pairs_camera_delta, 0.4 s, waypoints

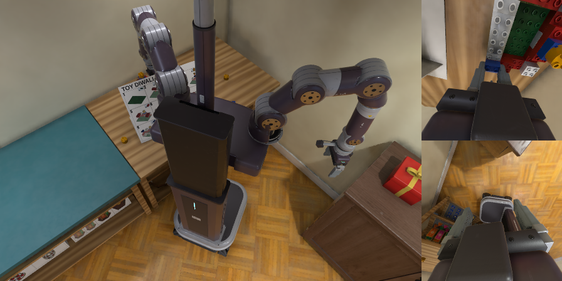R 513 101 1153, -1 55 83, -4 83 -55, 94. L -287 -341 1523, 13 44 89, -66 -63 41, 30. Base. Camera 1148, 0 -55 -83

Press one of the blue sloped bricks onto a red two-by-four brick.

R: position x=+1 y=+0 z=+0 | L: position x=+0 y=-1 z=+0 rotation rx=-0.1 ry=-0.3 rz=-0.4 grip=+15 | base forward=+0 left=+0 turn_left=+0.0
